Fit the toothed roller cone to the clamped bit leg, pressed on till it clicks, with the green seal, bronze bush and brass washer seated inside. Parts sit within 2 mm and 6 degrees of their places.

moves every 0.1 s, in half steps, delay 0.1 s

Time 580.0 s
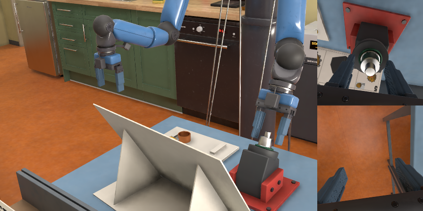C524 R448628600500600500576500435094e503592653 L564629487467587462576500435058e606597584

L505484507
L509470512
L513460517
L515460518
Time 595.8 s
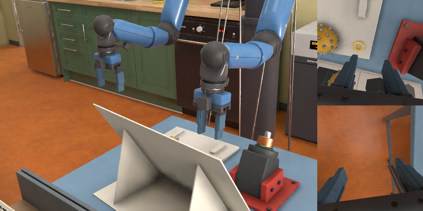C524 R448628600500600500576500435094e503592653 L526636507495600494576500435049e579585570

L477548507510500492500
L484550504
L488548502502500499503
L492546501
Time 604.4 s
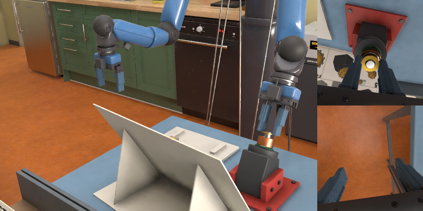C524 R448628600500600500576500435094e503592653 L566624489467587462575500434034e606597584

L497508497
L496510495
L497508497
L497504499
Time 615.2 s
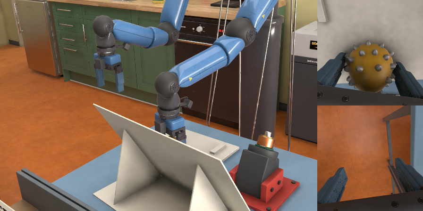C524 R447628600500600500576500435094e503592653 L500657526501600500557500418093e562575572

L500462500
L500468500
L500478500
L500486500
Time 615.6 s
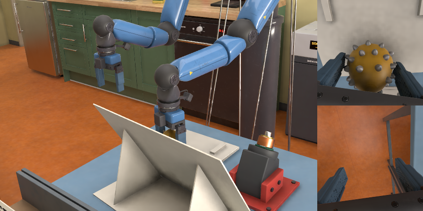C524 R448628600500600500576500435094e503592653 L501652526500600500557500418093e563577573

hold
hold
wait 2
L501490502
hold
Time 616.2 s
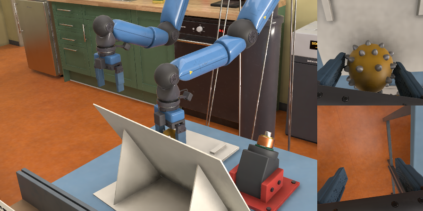C524 R447628600500600500576500435094e503592653 L500651526500600500557500418093e564577573

hold
L504482500
L507474497
L511468494
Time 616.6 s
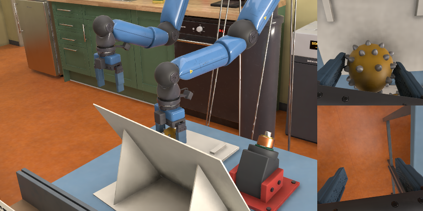C524 R447628600500600500576500435094e503592653 L501650526500600500557500418093e564577573

L517466494498500501500
L519464493495500504500
L521462492494500507500
L522462491493500505500
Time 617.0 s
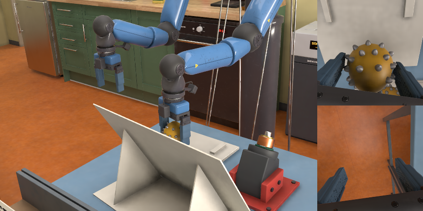C524 R447628600500600500576500435094e503592653 L504644524498600498557499418093e568581574

L524460489491500505500
L525458488492500507500
L530458489492500507500
L536460486490500508500
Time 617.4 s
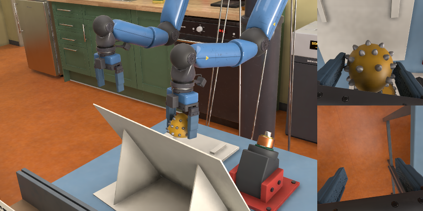C524 R447628600500600500576500435094e503592653 L510636521493599492557497418093e574585577

L539462485490500508500
L546462485490500508500
L552460485488500509500
L554462486488500509500
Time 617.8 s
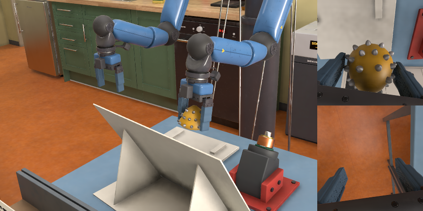C524 R448628600500600500576500435094e503592653 L519629518487598484557495418093e582590580

L554462486489500511500
L556464485489500511500
L559468482488500509500
L558472478488500509500
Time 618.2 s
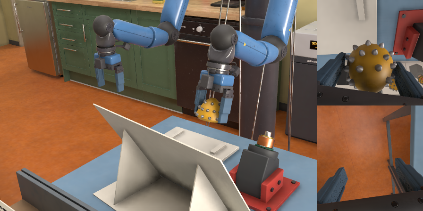C524 R448628600500600500576500435094e503592653 L533622513479594475558492419093e593595585

L555476475488500509500
L552482474488500509500
L550488474490500508500
L548488473490500508500
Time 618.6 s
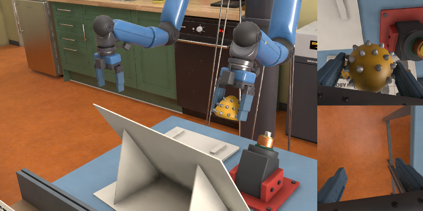C524 R448628600500600500576500435094e503592653 L545619507472591468558489419093e600598588

L548490473490500508500
L548490473492500507500
L544490475493500505500
L542488475
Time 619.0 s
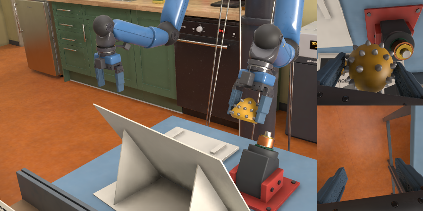C524 R448628600500600500576500435094e503592653 L554619501468587463558488420093e604598590

L540490476
L536490478
L533492481
L530492484
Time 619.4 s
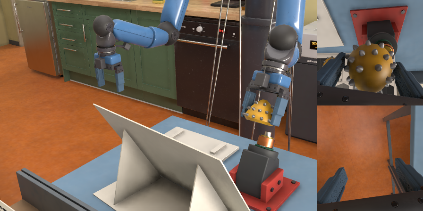C524 R448628600500600500576500435094e503592653 L562618495467587462558487420093e605598588

L527494486
L522494490
L517494494
L510492498
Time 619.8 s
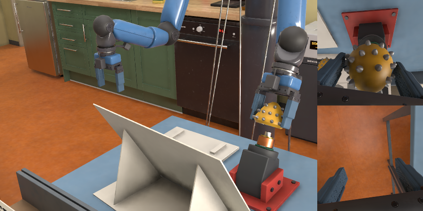C524 R448628600500600500576500435094e503592653 L568619491468587462558487420093e607598585

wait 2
L501492504
hold
L501494502
L498498501
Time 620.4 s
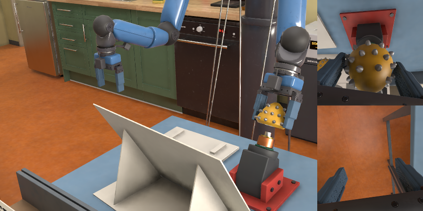C524 R448628600500600500576500435094e503592653 L568619491468587462559487420093e607598585

L496500500
L496504500
L497504497
L497506497
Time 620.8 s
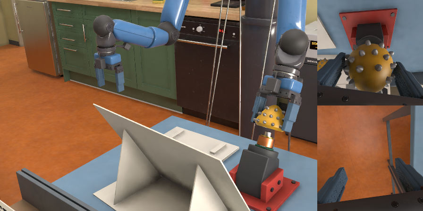C524 R448628600500600500576500435094e503592653 L567622490468587462558487420093e607597585

L497506497
L497506497
L497502497
L499500498
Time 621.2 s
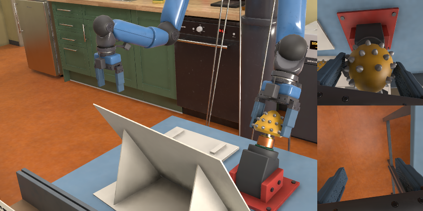C524 R448628600500600500576500435094e503592653 L566625489468587462558487420093e606597585

L500496500
hold
L501492504
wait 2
L501494504
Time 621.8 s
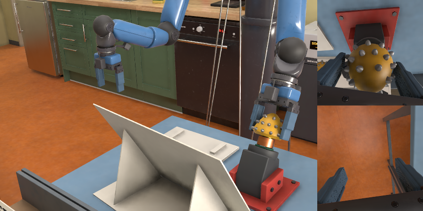C524 R448628600500600500576500435094e503592653 L566626488468587462558487420093e606597584

L500496504
L499498503
L498498501
L500496500
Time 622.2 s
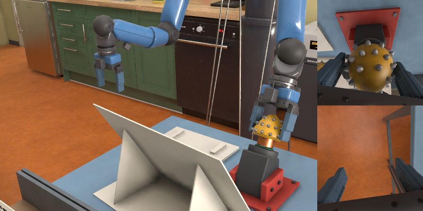C524 R448628600500600500576500435094e503592653 L565627488468587462558487420093e606597584

L500496500
L498496501
L498498501
L498498501
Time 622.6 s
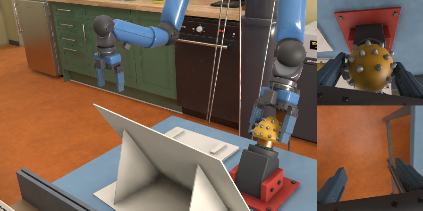C524 R448628600500600500576500435094e503592653 L565628488468587462559487420093e606597584

L501496502
L501494502
hold
hold
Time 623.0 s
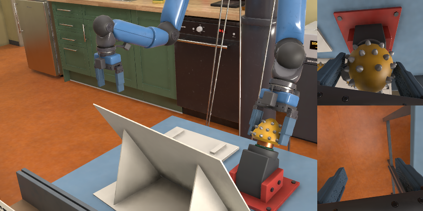C524 R448628600500600500576500435094e503592653 L565629487468587462559487420093e606597584

hold
L501492502
L499494503
L498498501
L496498500
L496500500
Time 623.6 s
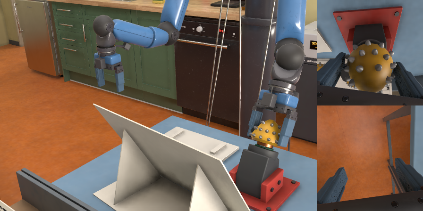C524 R448628600500600500576500435094e503592653 L564630487468587462559487420093e606597584

L497500499
L500500500
L500498500
L501498502
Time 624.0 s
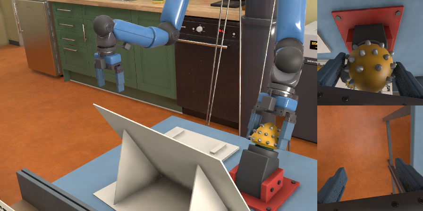C524 R448628600500600500576500435094e503592653 L563631486468587462558487420093e605597583

L501496502
hold
L502494506
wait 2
L501494504
L501496502
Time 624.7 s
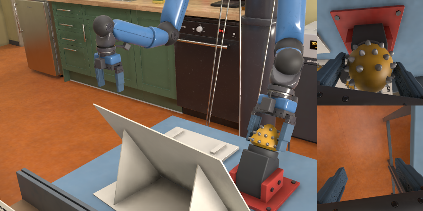C524 R448628600500600500576500435094e503592653 L563632486468587462559487420093e605597583

L499496503
L499498503
L500500500
hold
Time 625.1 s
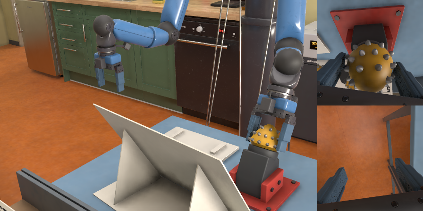C524 R448628600500600500576500435094e503592653 L563632486468587462559487420093e605597583

L500502500
L498504501
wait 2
L497506499
hold
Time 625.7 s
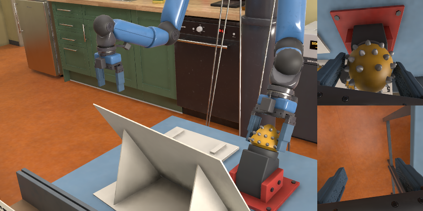C524 R448628600500600500576500435094e503592653 L563632486468587462559487420093e605597583

L496508500
L496510500
L497512497
hold
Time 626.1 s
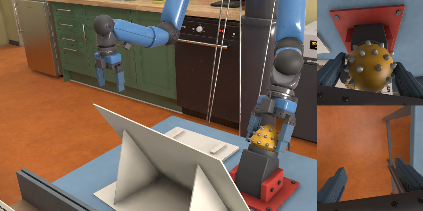C524 R448628600500600500576500435094e503592653 L563632485467587462559487420093e605596582

L495514498
hold
hold
L496510500
L498508501
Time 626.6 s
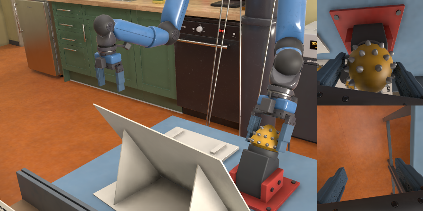C524 R448628600500600500576500435094e503592653 L563633485468586462559487420093e605596583

L498504501
L499500503
L501496504
L503490507
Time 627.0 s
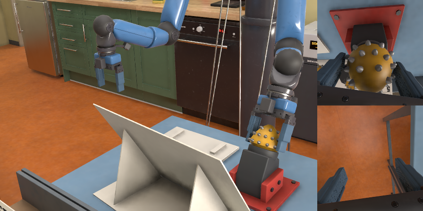C524 R448628600500600500576500435094e503592653 L563633485468586462559487420093e605597583

L503488507
L505486509
L505484509501500502500
L505484509
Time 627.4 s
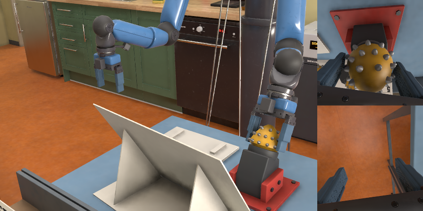C524 R447628599500600500576500435094e503592653 L563632485467587463558487420093e605597583

L505490507
L505486509
hold
L505494507
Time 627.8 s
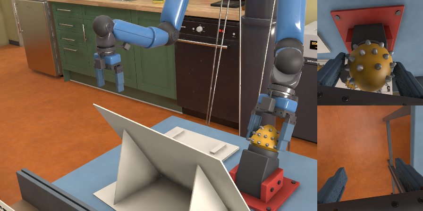C524 R447628600500600500576500435094e503592653 L563632486467587462558487420093e605597583

L505488507
L505494507500500500514
L504494505
L503496503
hold
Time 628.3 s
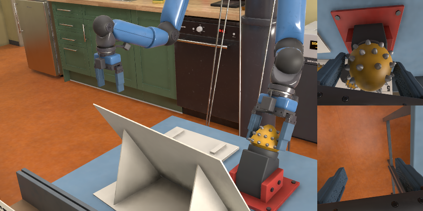C524 R448628600500600500576500435094e503592653 L563632486467587462558487420093e605597583

L501496504
L503496503
L503494503
L505488507
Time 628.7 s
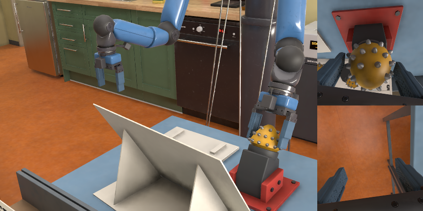C524 R448628600500600500576500435094e503592653 L564631486467587462558487420094e606597583

L506482511
L507478512
L506476511
L507478508
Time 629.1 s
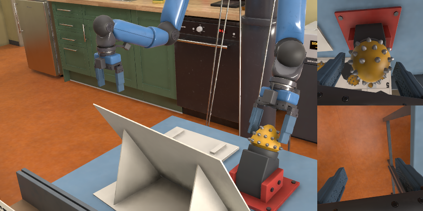C524 R448628600500600500576500435094e503592653 L565626489467587462558487420094e606597585

L507482508
L507486508
L505490507
L503494503
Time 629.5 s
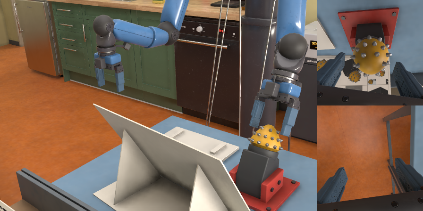C524 R448628600500600500576500435094e503592653 L566623490467587462558487420094e606597585

hold
hold
hold
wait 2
L500500500
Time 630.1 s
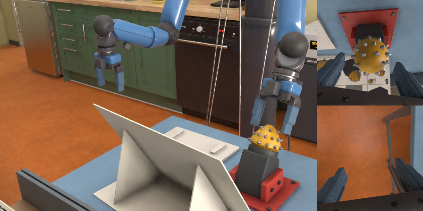C524 R448628600500600500576500435094e503592653 L567622490467587462558487420094e607597585

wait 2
L503492501500500500486
L504484505500500500466
L507482506
L507484506500500500460
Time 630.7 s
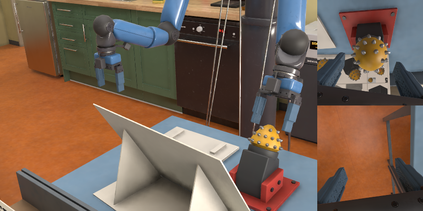C524 R448628600500600500576500435094e503592653 L568620491467587462558487420094e607597585

L506486504500500500460
L503490503500500500460
L503492503
L501494504500500500460
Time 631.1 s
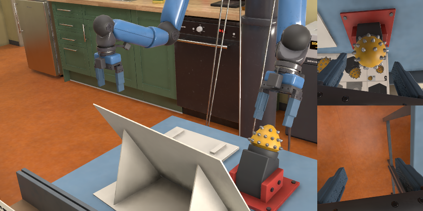C524 R448628600500600500576500435094e503592653 L569617492467587462558487420073e607598585

L501498502500500500460
L500500500500500500460
L500500500500500500460
L500500500500500500460
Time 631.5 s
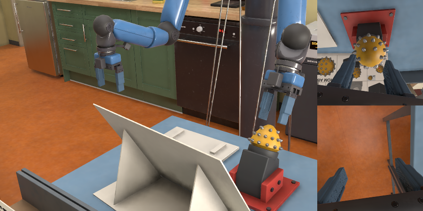C524 R448628600500600500576500435094e503592653 L569617492467587462559487420050e607598585

L500500500500500500460
L500498500500500500471
hold
hold
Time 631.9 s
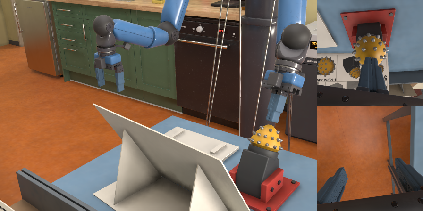C524 R448628600500600500576500435094e503592653 L569617492467587462559487420000e607598585

hold
L500502500
L499504498
L497506499
L497504499
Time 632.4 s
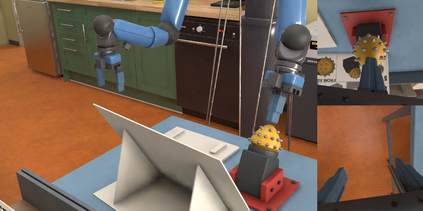C524 R448628600500600500576500435094e503592653 L568618492467587462559487420000e607597585

L497506499
L497506499
L499506498
L499508496
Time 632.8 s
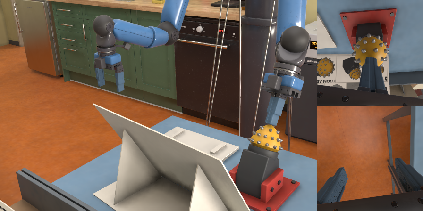C524 R448628600500600500576500435094e503592653 L568619491467587462559487420000e607598585

L497508497
L496512495
L495516493
L495520491
